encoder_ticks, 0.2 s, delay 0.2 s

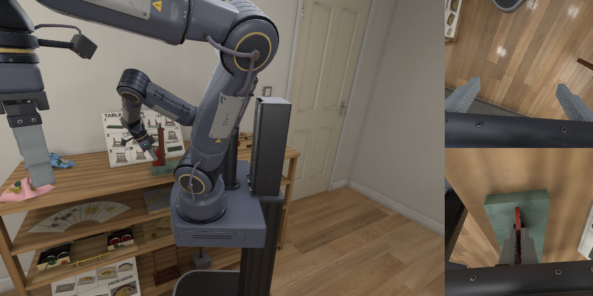R joints -38 70 -78 110 35 61 113, 339 -314 76, -40 -15 -90, 35 -94 0, 5. L joints -16 -15 -33 84 -28 101 21, 259 460 415, 0 0 -100, -71 71 0, 110. Torso joints 590. Base. Camera 12 732 544, -1 -93 -36, -100 0 3
1611,2840,1159,3295,2452,2744,3332,5,1870,1880,1676,3005,1733,3196,2290,110,590,0,0,2048

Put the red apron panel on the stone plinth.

1612,2841,1160,3293,2452,2745,3333,19,1870,1879,1677,3005,1733,3196,2290,110,590,0,0,2048
